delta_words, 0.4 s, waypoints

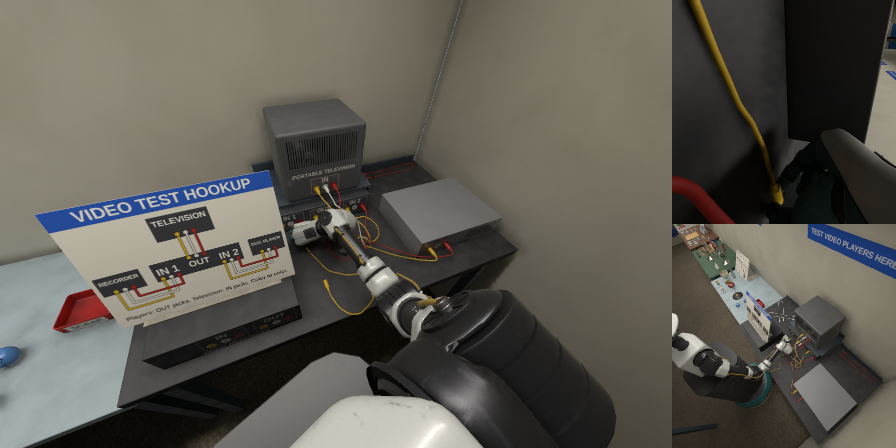R -135 656 555, -41 66 63, -84 0 -55, 5, tips 15 32 124, 16 61 126, 6 44 74, -10 40 66, -21 39 59. Base. Head -38 45. Camera 669, 1 73 69, 100 -1 0

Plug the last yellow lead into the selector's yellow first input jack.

R down 2 tipaway 0 close 5t500503500i500494499m501500499r500500500l500499499 B500500500
